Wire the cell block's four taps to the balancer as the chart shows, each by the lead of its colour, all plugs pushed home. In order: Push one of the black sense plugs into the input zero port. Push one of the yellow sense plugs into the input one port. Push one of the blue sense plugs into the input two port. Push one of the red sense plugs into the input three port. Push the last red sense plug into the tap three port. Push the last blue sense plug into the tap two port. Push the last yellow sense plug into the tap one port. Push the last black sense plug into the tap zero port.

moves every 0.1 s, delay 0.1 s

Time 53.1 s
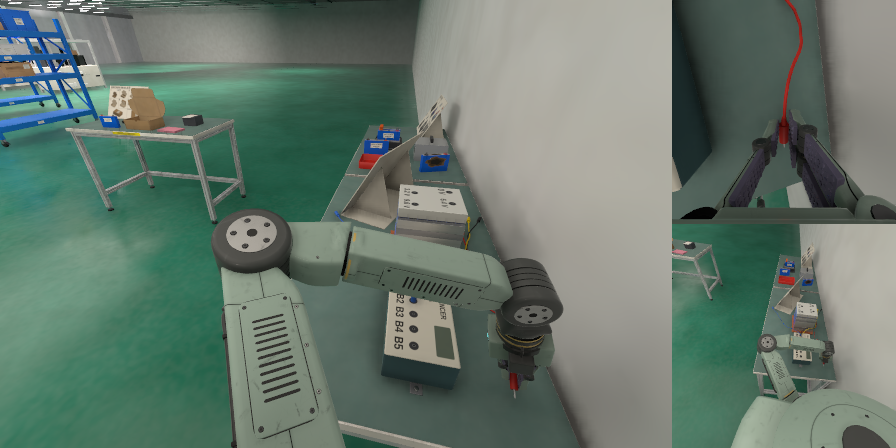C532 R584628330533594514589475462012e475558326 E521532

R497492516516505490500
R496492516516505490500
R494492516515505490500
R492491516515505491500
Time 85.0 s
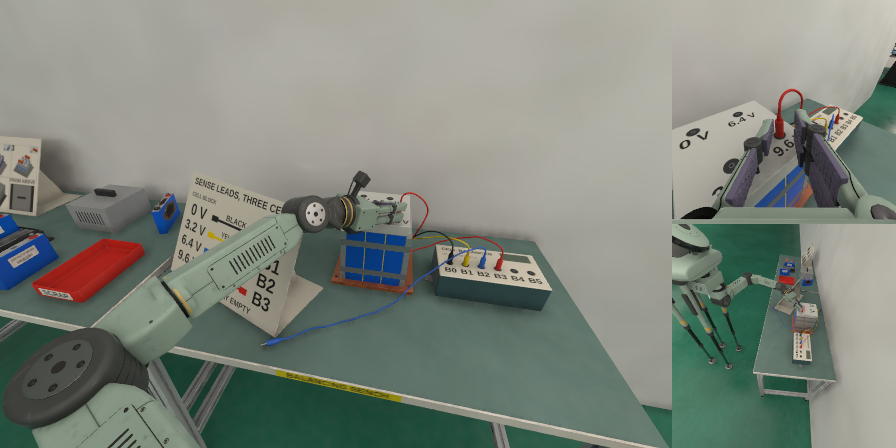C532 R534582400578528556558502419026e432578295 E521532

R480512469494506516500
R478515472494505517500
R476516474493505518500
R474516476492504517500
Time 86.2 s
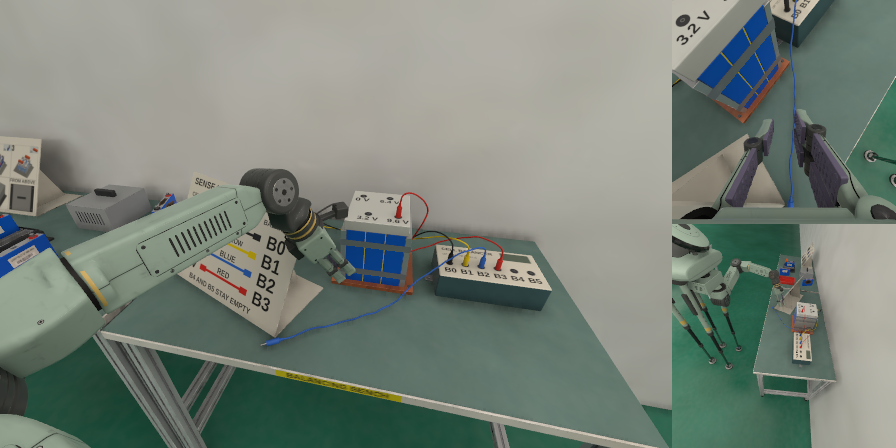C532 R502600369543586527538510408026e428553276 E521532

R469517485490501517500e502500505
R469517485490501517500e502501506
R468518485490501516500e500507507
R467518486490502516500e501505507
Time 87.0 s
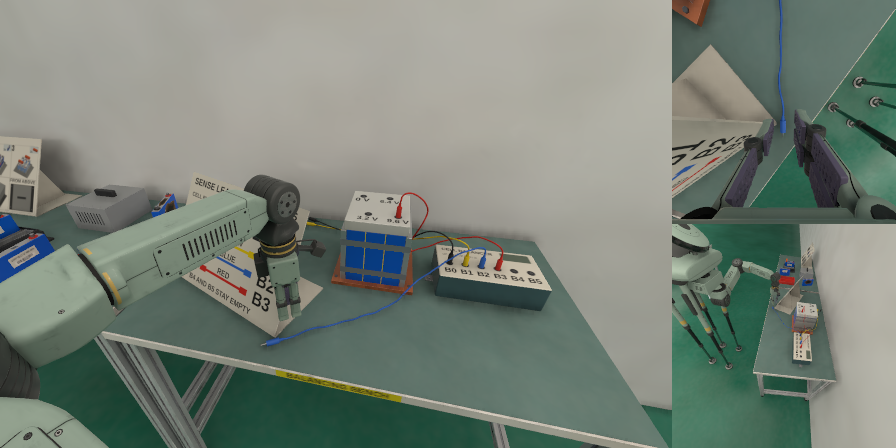C532 R475615357498600500532500405026e429553279 E521532

R477520492493501511500
R486514495495501507500
hold
hold
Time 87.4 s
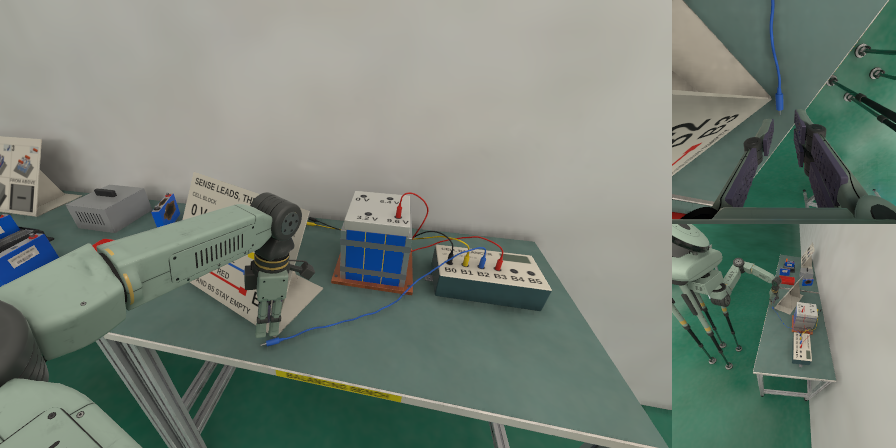C532 R465623353483598489531495405026e431552282 E521532

hold
hold
hold
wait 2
R506511502499499500500
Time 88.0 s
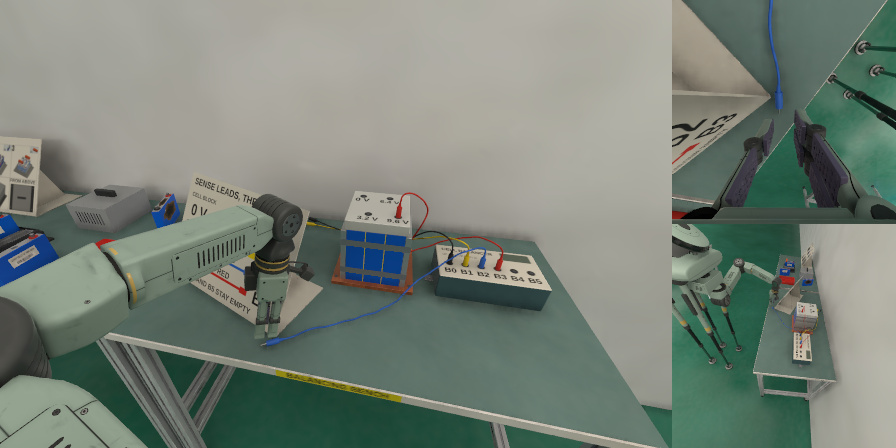C532 R465623353482598489531494405026e431552282 E521532

R512521504498499499500
R513525505498499499500
R510524504498499499500
R506522502
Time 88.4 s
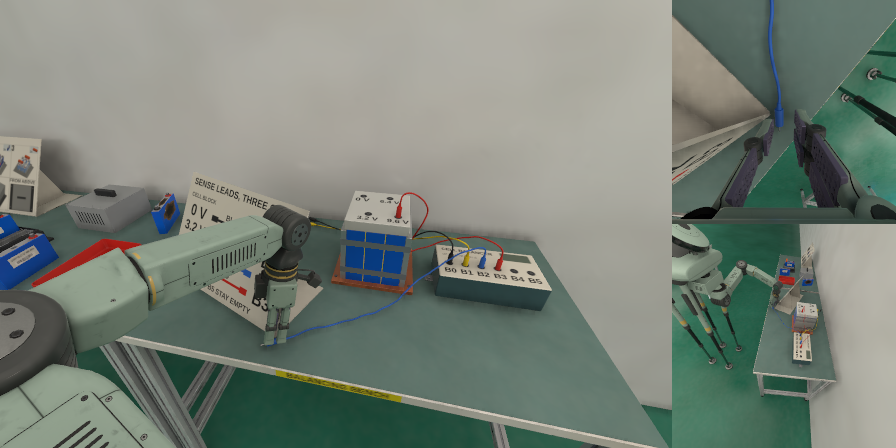C532 R469631355483598486532492406026e432555287 E521532

R502518501
R500511500
hold
hold
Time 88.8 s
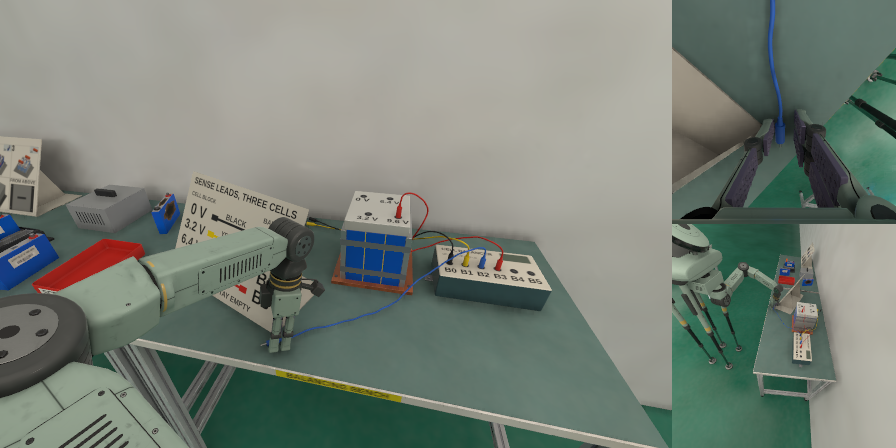C532 R470637355483597485532491406026e432559290 E521532

hold
R500502500499500500474
hold
hold
hold
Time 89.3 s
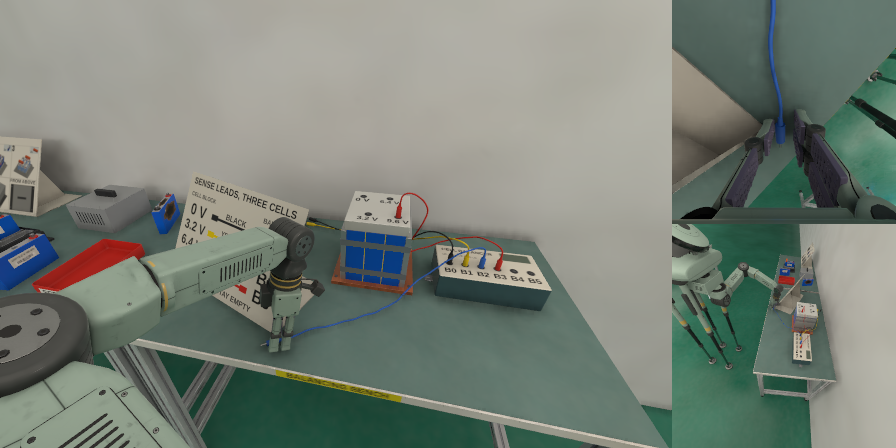C532 R470637355483597485532491406023e432559290 E521532

hold
hold
hold
hold
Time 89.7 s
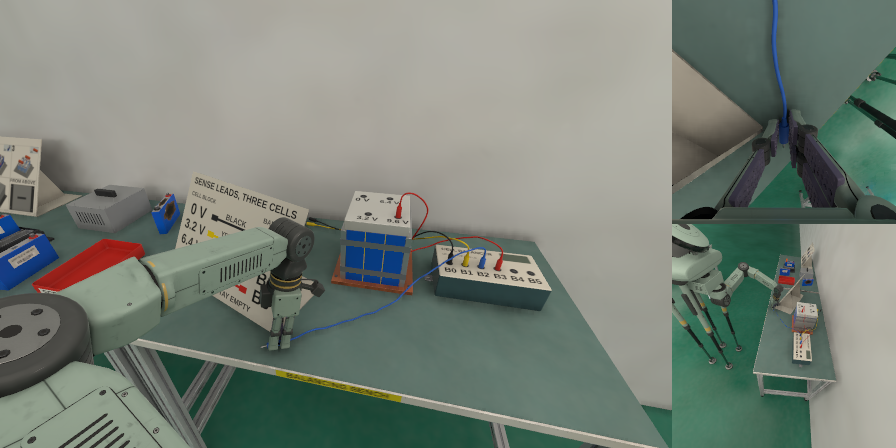C532 R470637355484597484532490406012e432559290 E521532

hold
hold
R504488501502499498500
R510476502504499495500
R519466504507498491500
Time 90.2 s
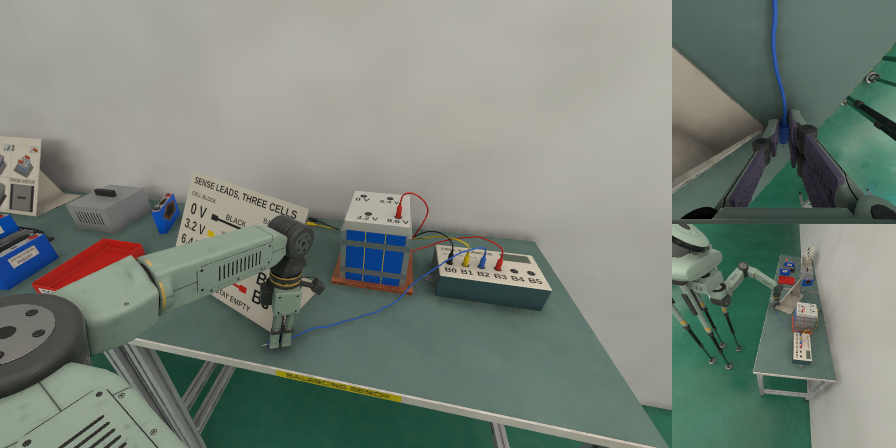C532 R471634355486598486533491406012e432559289 E521532

R525464507509496487500
R528465511509495485500
R528467514509495485500
R528469517510495485500
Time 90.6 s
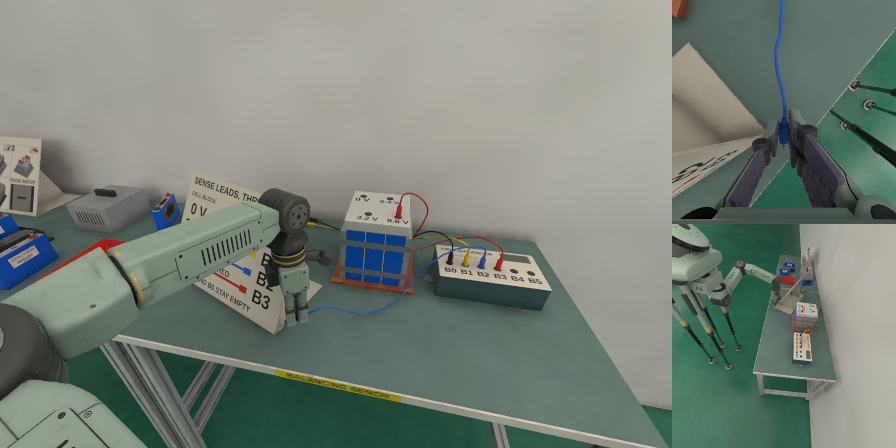C532 R482619359504600498537497407012e430556284 E521532

R527469520510494485500
R525469522510494485500
R526468524511494485500
R526468525511494485500
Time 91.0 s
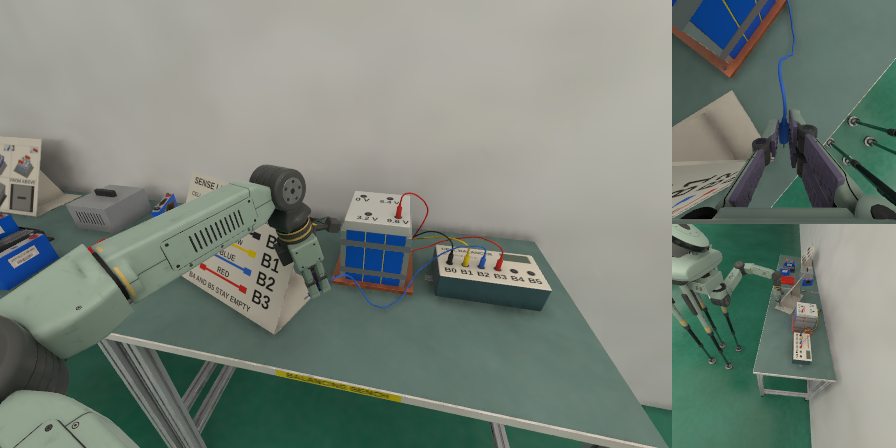C532 R493606367525596514544501410012e429558283 E521532

R525468527510494485500
R525468529510494485500
R525468531511494486500
R524468533511493486500
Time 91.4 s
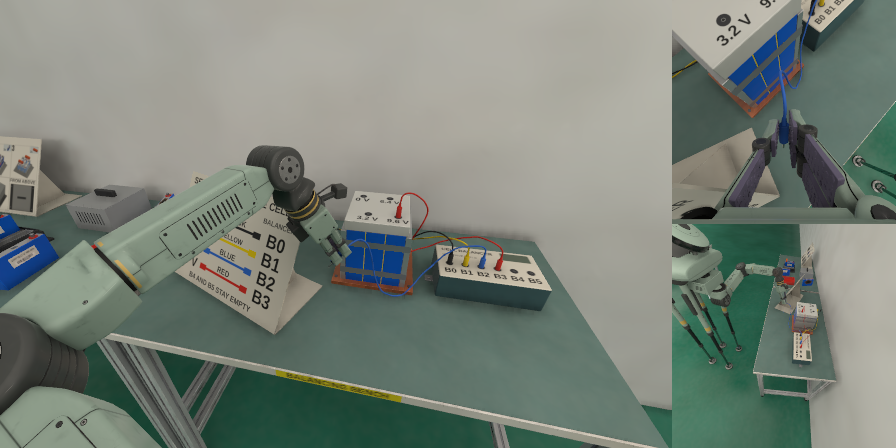C532 R504592379542586530553504415012e430561286 E521532

R524469534511492486500
R524470536511492486500
R525470537511493486500
R525471539511493486500
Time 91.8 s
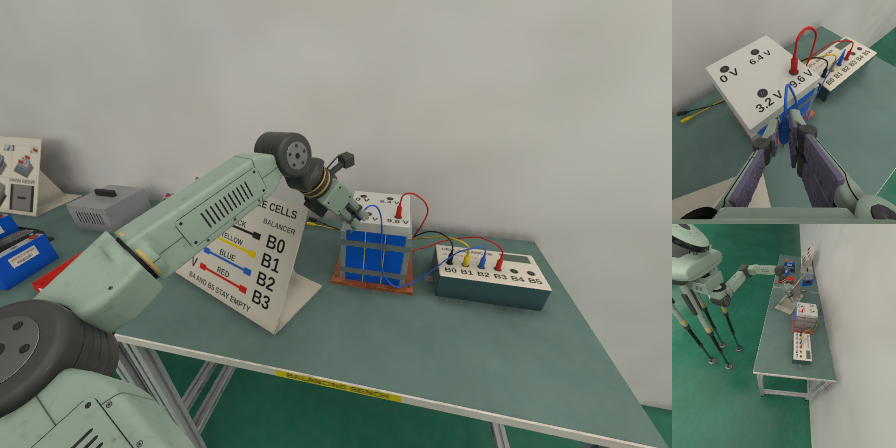C532 R514579393553571547562504422012e433562292 E521532

R525473541512492486500
R524477542512491487500
R524481542512491487500
R526487543512491487500
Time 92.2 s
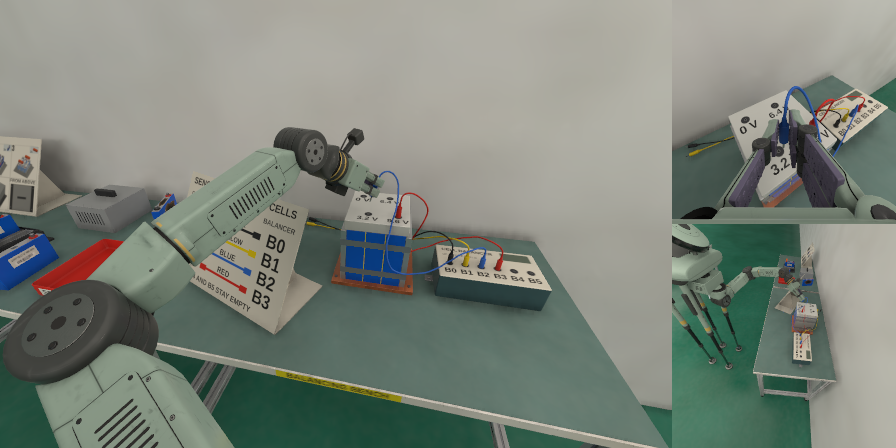C532 R524568411559551562571503430012e438564300 E521532

R526497542512492487500
R526512539511492488500
R522525533510493490500
R516530519507495494500
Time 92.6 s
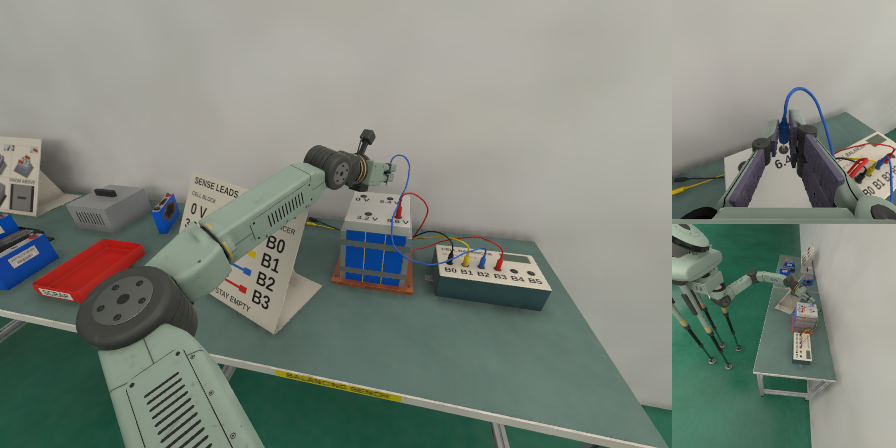C532 R535569428559530575579499439011e445568309 E521532

R508526507503498497500
R503516501
R501508500
hold
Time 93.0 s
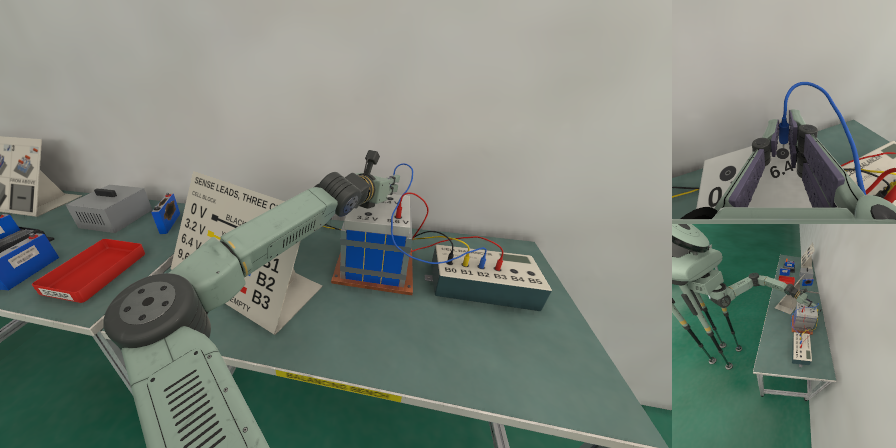C532 R538578431558523578581498441012e448573312 E521532

hold
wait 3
R499503501
R498506502e500500500
R499509501
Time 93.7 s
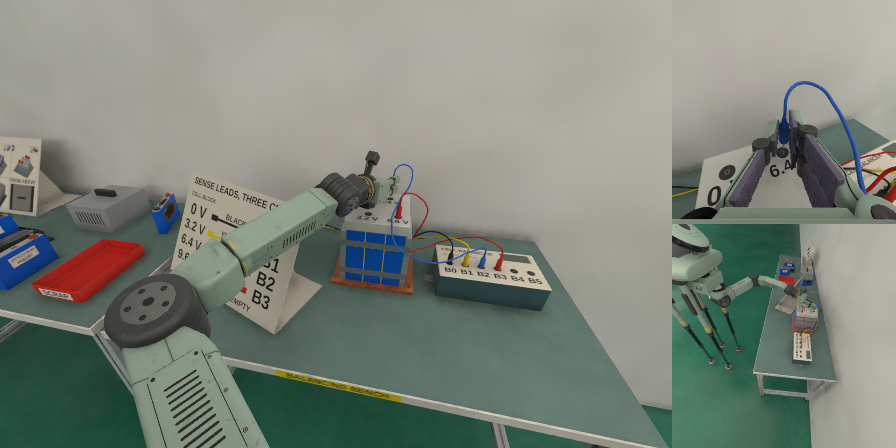C532 R538578431558524578581499441012e447574313 E521532

R500511500
R500513500
R500515500
R500515501
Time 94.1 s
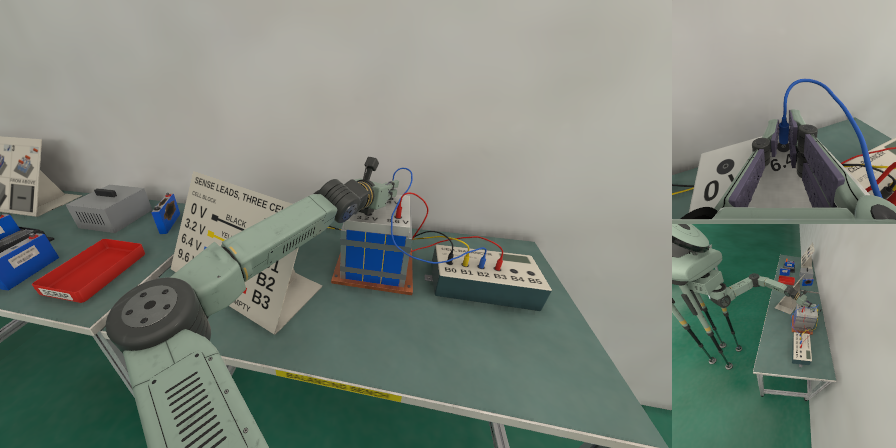C532 R538582432558523578581499441012e447576313 E521532

R500514501
hold
hold
hold
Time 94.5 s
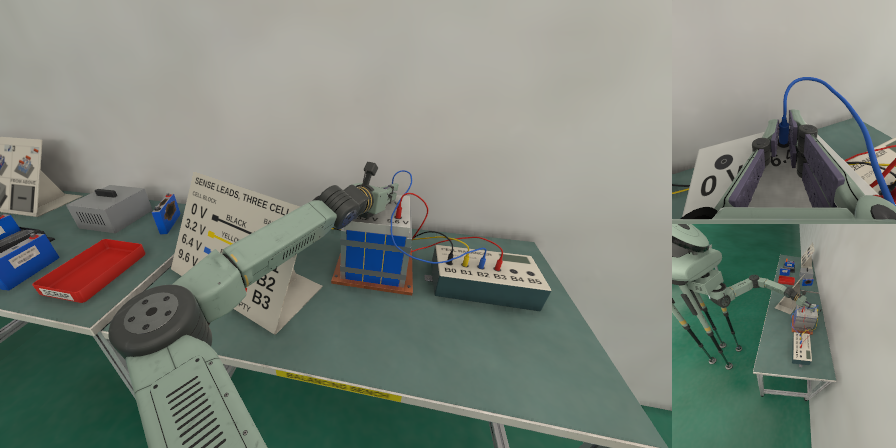C532 R538584432558522578581499441012e447578313 E521532

R500503501
R500499501
R500498501
hold
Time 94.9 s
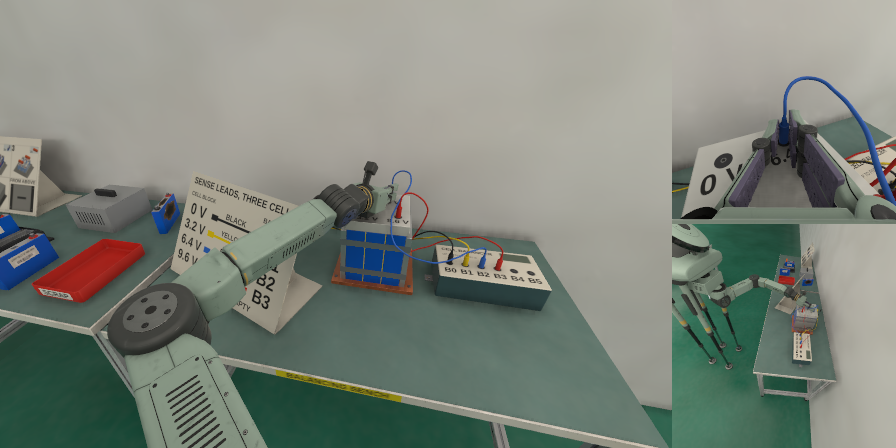C532 R538584431558523578581499441011e447577312 E521532

R500498501
hold
R500498501501499500514
hold
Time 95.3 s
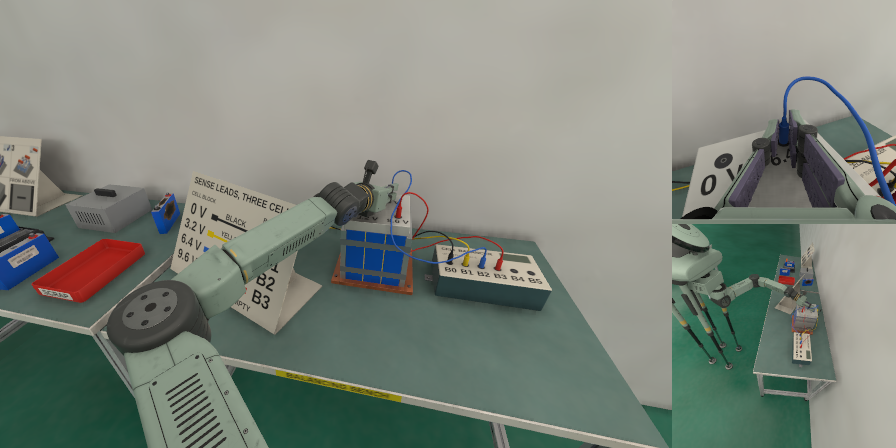C532 R538584431558524578581499441011e447576312 E521532

hold
hold
hold
hold
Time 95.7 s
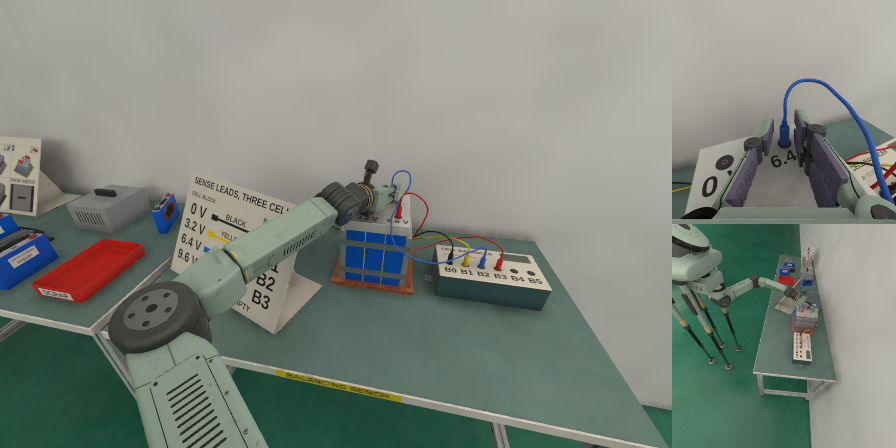C532 R538583432557524579581499442026e447577313 E521532

R499499498
R492495492
R484490484500501500500e485488484
R473483478500502501500
R467480476499502503500
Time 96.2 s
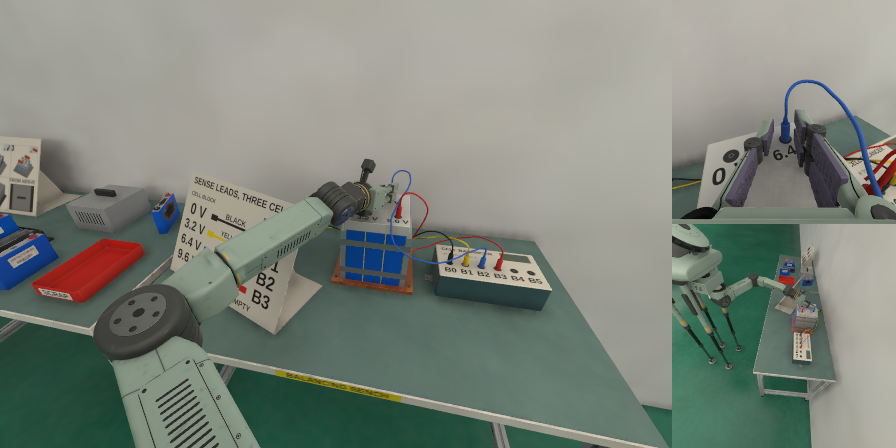C532 R535581428557524578581499441026e444575309 E521532

R462480477498503505500
R462481478498505508500
R466485480498508511500
R475490482497510513500
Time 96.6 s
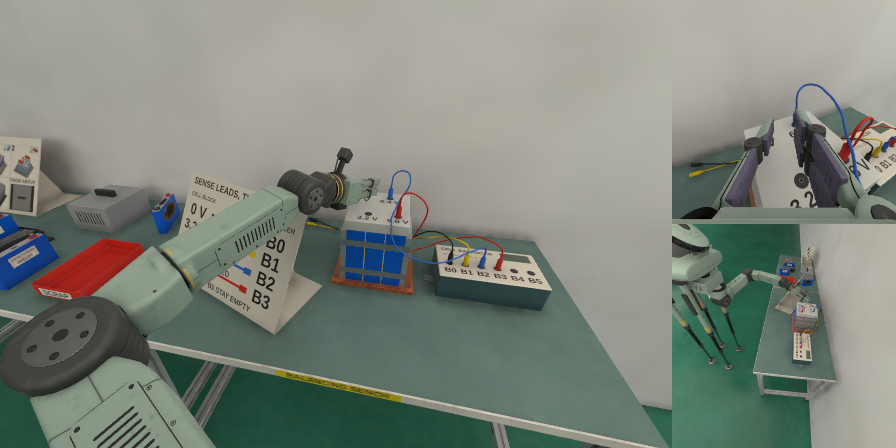C532 R519573419558529576578504438026e435569297 E521532

R486496484496510514500
R495501486496510515500
R503505488496510515500
R506507490496510514500
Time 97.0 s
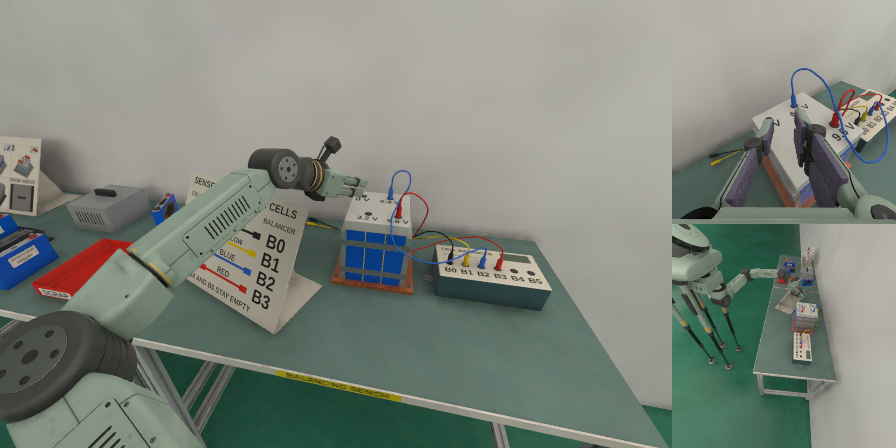C532 R512571412561544566567515428026e433570295 E521532

R506507492497508512500
R504506495497505509500
R503504497
R501501499499501501500
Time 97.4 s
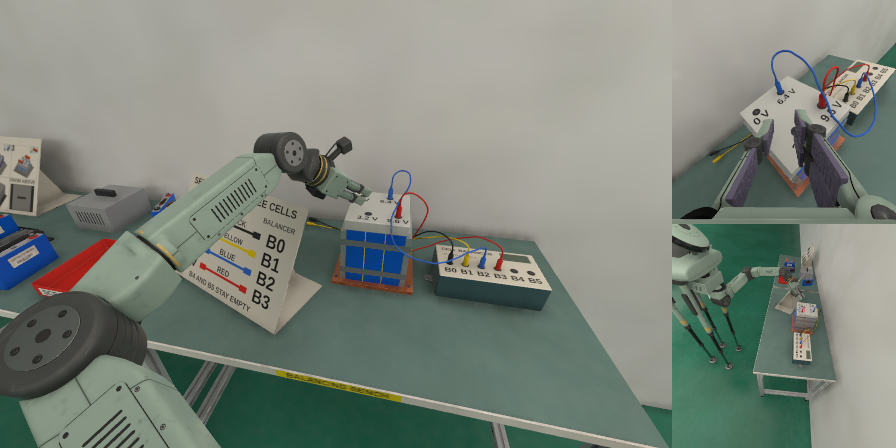C532 R515573408559557557555522420026e436565298 E521532

hold
hold
hold
B503503500
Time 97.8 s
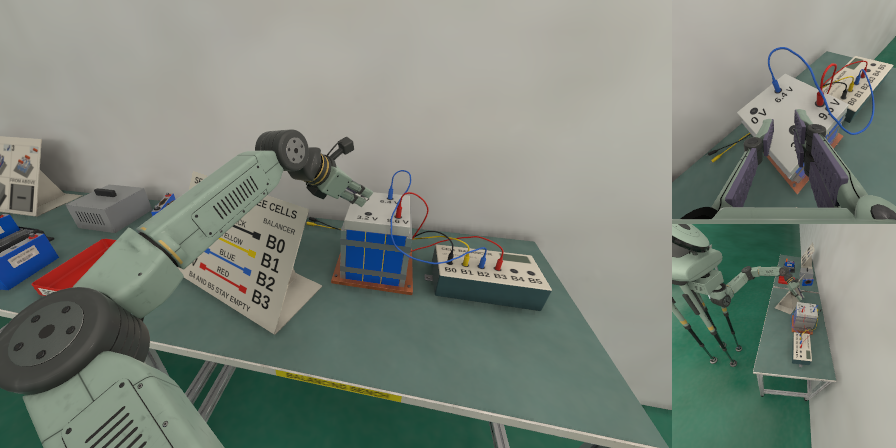C532 R515574408559558556554522419026e436565298 E521532

B509508500
B515515500
R499502502500500500500 B521521501
B526526501
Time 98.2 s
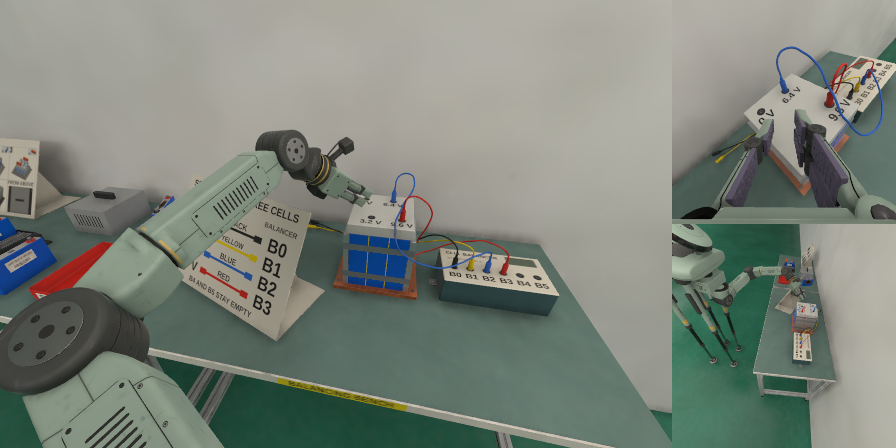C532 R515574408559558556555522419026e437565297 E521532

B531531501
B535536500
B538538500
B541541501
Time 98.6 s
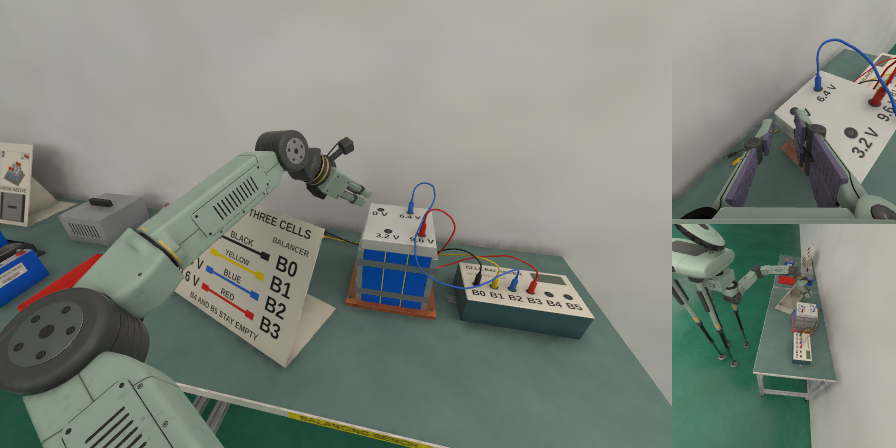C532 R515574408559558556555522419026e438565296 E521532

B542542501
B542543501
B541541500
B539539501
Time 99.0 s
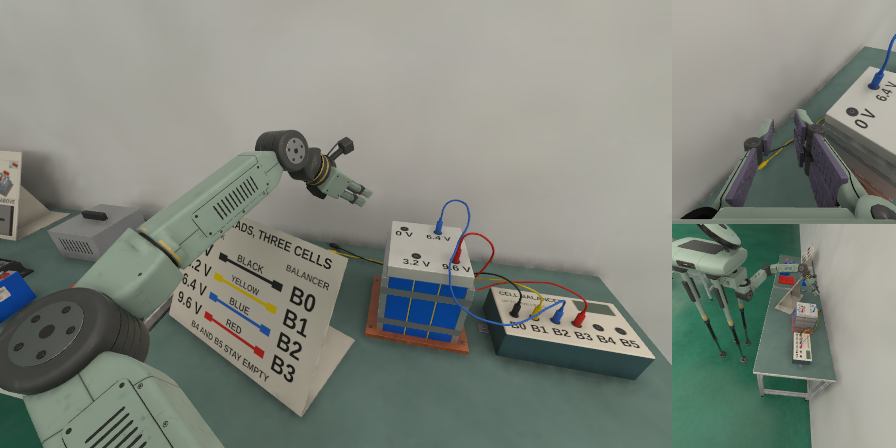C532 R515574408559558556555522419026e438565295 E521532

B538538501
B534535501
B531531500
B526526500
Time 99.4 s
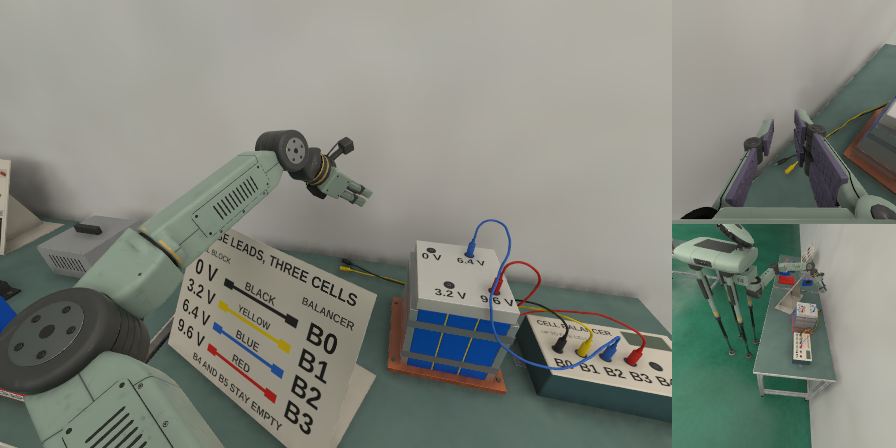C532 R515574408559558556554522419026e438565296 E521532

R501499499 B521521500
B515515500
B509509500
hold
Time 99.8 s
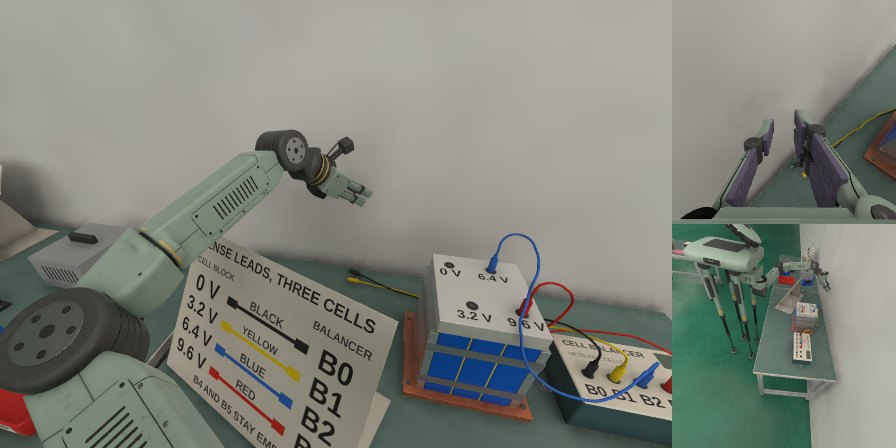C532 R515574408559558556554522419026e437565297 E521532

hold
hold
hold
hold
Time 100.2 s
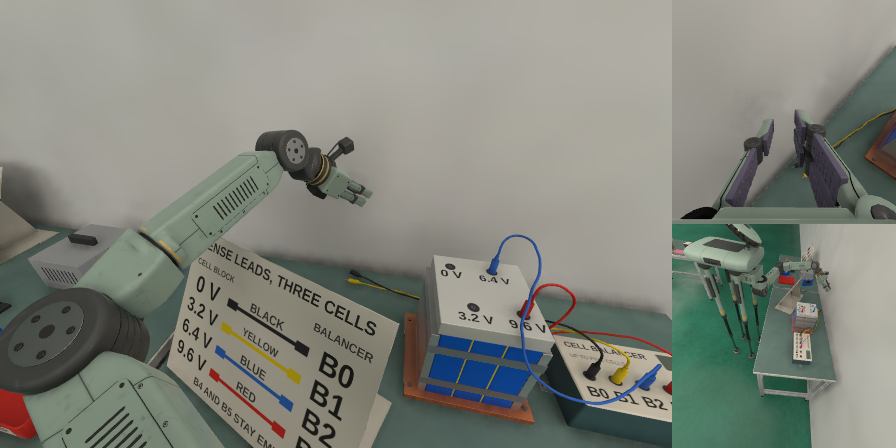C532 R515574408559558556554522419026e436565298 E521532

E496501
E476506
E445515
E412524
E392529
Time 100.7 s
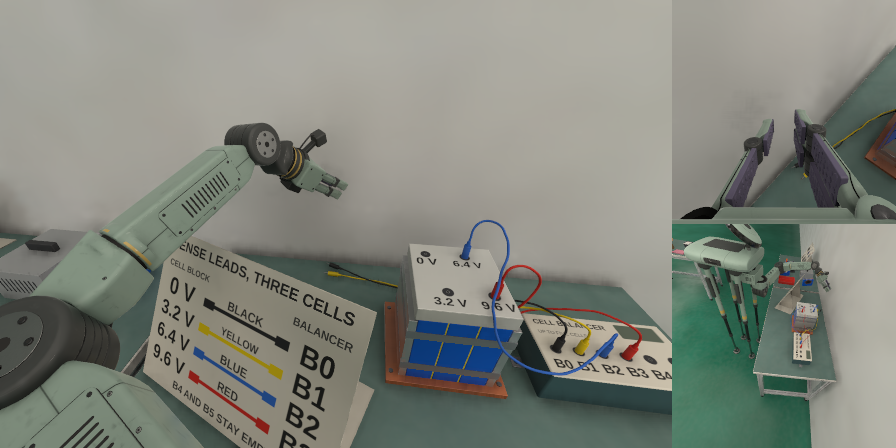C534 R492573408552558563564522427026e428564290 E514534

E389530
E407525
E440516
hold
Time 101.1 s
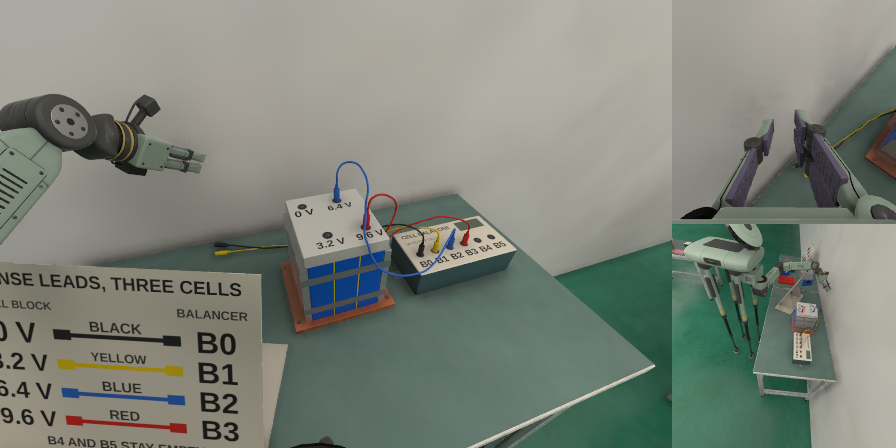C540 R417571389520558579589522461026e410562254 E489540

hold
hold
hold
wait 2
R500510498497502502500
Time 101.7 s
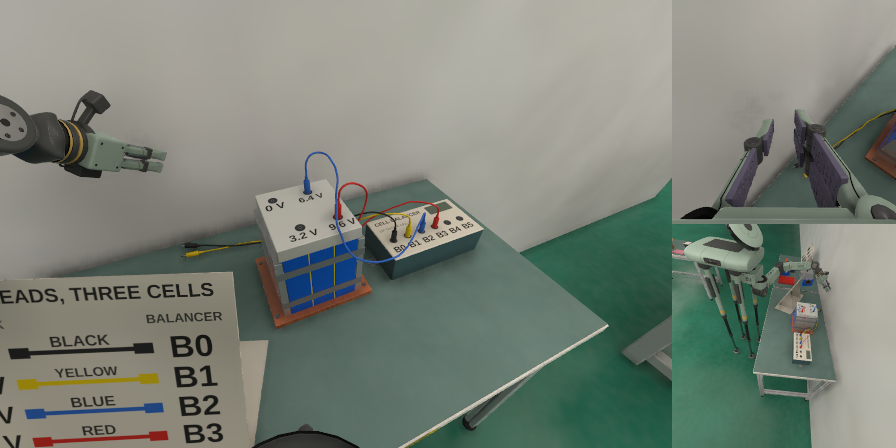C541 R407570383515558580592522467026e408562248 E485541

R500521497494505505500
R500529496491507508500
R500530496488509509500
R499528496486509509500
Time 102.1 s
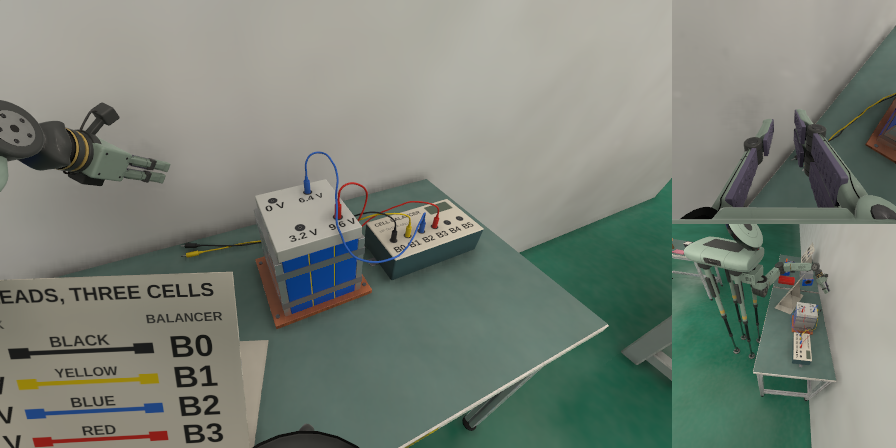C541 R407578382515565575588525460026e408562250 E485541

R499525497486509509500
R499524497487509509500
R500522497487509510500
R499521497486509510500
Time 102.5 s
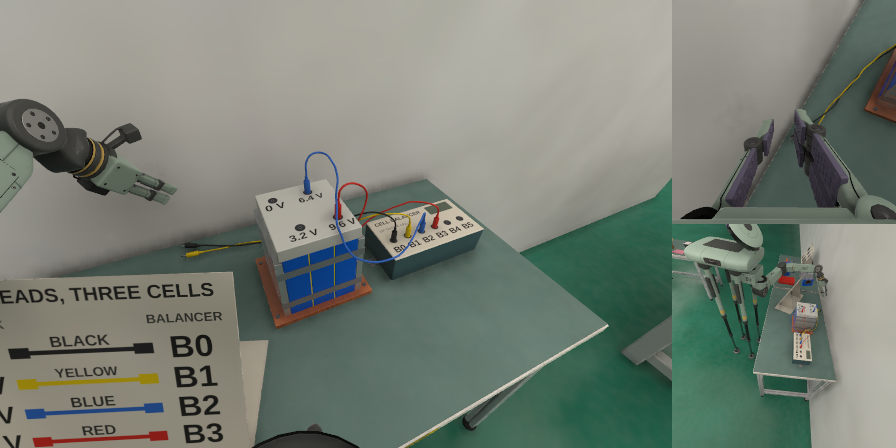C541 R407589380515580558578527443026e409560257 E485541

R500520498486509509500
R500519498487508509500
R500519498486509509500
R500518498486509509500
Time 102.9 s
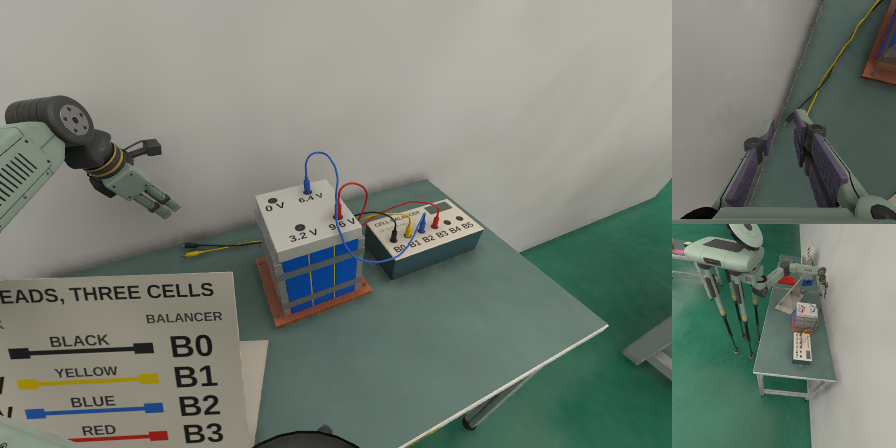C541 R406598379510591540566524429026e412556266 E485541

R500518499487509509500
R501518499487509509500
R500518499486509509500
R501519499486509510500
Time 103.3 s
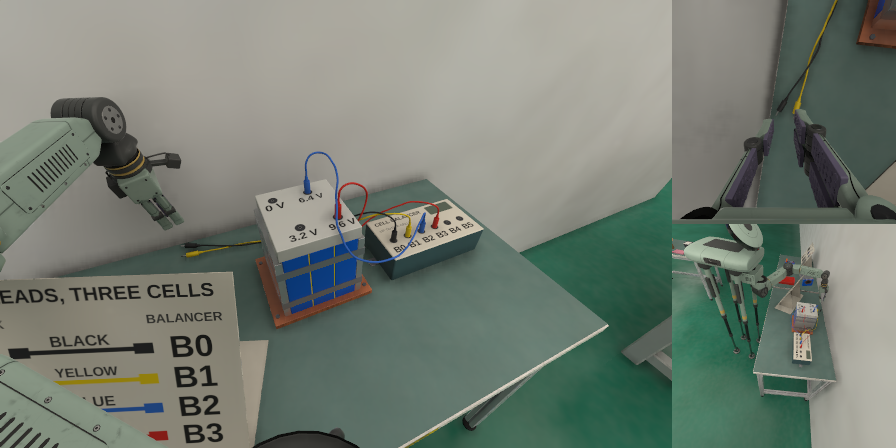C541 R406605379501598520553517417026e415554277 E485541

R501519499487509510500
R501519498487509509500
R500519498487508509500
R500519499489507507500
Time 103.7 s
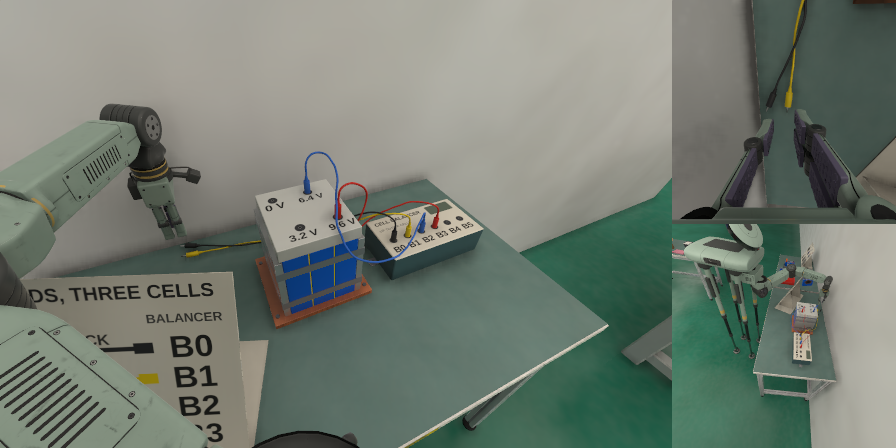C541 R407613378490599502539506408026e419554287 E485541

R501516500492505505500
R500509500
R500502500499501501500
R500500499
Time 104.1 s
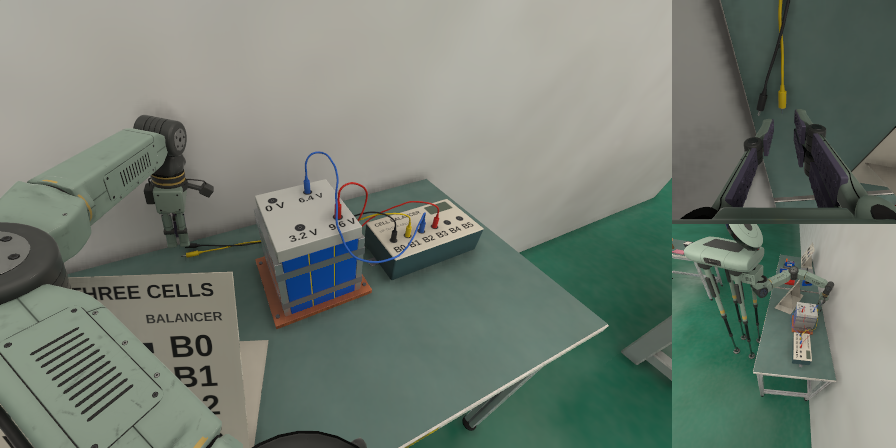C541 R407620378482598491532497405026e422556293 E485541

hold
hold
hold
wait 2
R507510503
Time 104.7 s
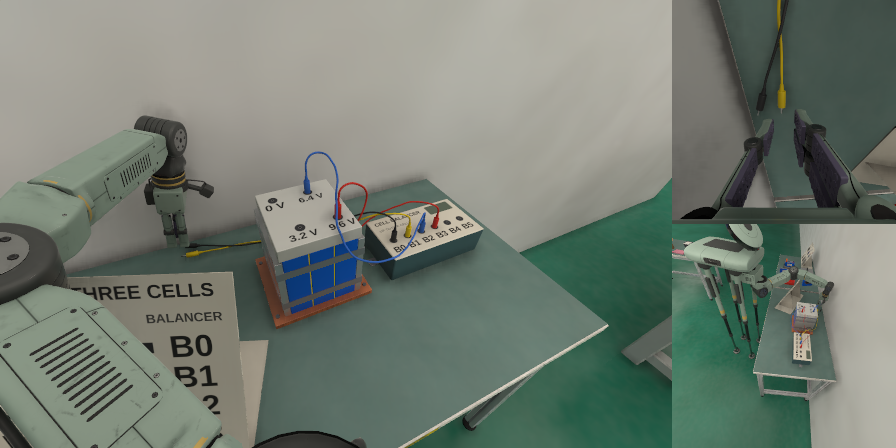C541 R407620378481598491532497405026e422556293 E485541

R513518504
R511516503
hold
hold
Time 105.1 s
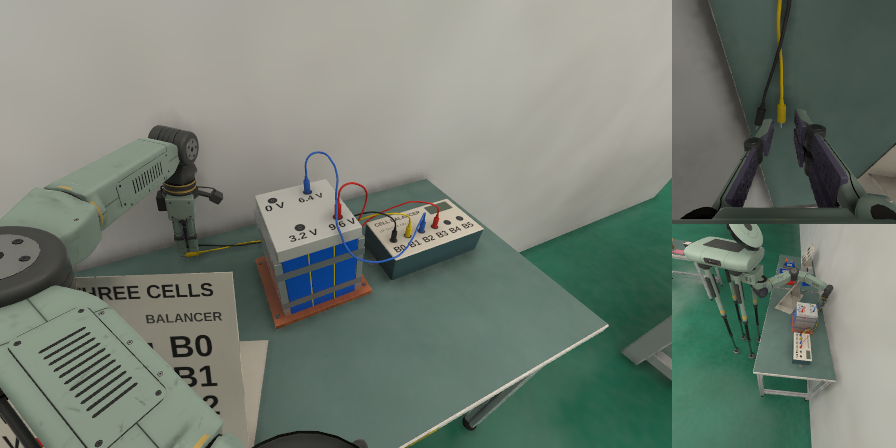C541 R410625379481598491532497405026e422558294 E485541

hold
hold
Re504489501
Re508480503
Re510478503
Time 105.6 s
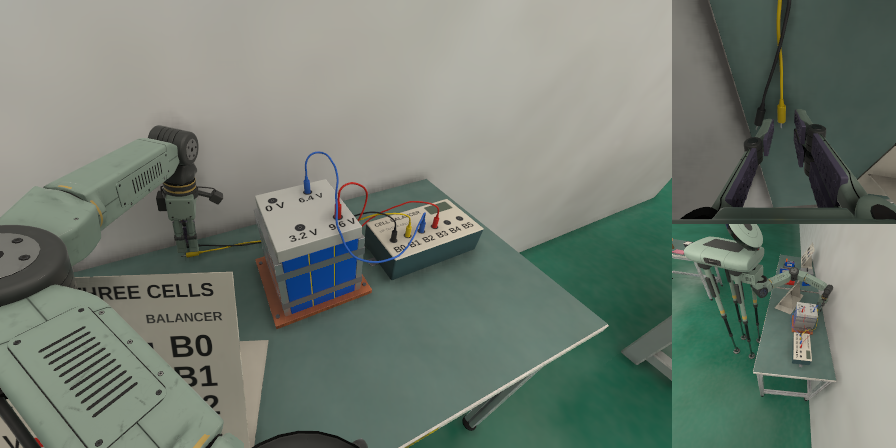C541 R410625379482598491532497405026e423556294 E485541

Re511479504
hold
Re504493502
hold
